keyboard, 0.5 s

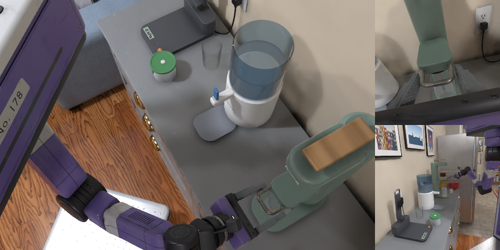R 163 910 199, 80 41 45, 49 0 -87, 73. Camera 1164, -4 91 41, 100 4 0

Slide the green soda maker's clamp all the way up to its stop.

> d1 r13 x19
